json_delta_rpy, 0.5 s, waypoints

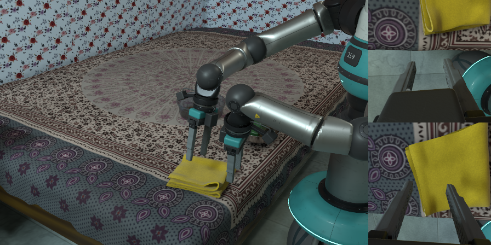R 498 -27 98, 15 7 -99, -79 -59 -16, 52. L 426 100 109, -5 -20 -98, -59 -78 19, 43. Camera 723 960 689, -17 -88 -44, -98 19 0

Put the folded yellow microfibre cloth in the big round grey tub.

{"right": {"position": {"x": -82.2, "y": -28.2, "z": 4.2}, "rotation": {"roll": -3.7, "pitch": 8.5, "yaw": -25.9}, "grip": 0.81}, "left": {"position": {"x": -59.6, "y": 65.4, "z": 49.5}, "rotation": {"roll": 11.9, "pitch": -2.2, "yaw": -0.3}, "grip": 0.50}}
